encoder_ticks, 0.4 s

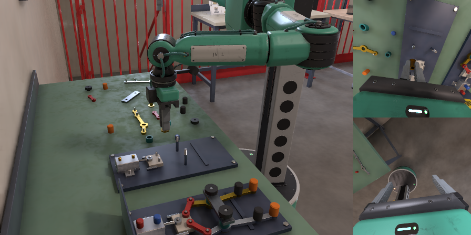R joints 94 64 -67 120 -75 112 -116, 456 -321 1144, -1 0 -100, -9 -100 0, 110. L joints 80 90 -82 97 90 -88 23, 460 626 971, 0 0 -100, -27 96 0, 12. Torso joints 630. Base. Camera 471 1393 1397, -5 -88 -47, -100 6 0
3113,2781,1287,3409,1200,3321,725,110,2961,3076,1119,3156,3069,1042,2306,12,630,0,0,2048

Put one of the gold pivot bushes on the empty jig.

3113,2780,1287,3408,1199,3321,725,110,2974,3160,1080,3136,3080,1067,2202,0,630,0,0,2048
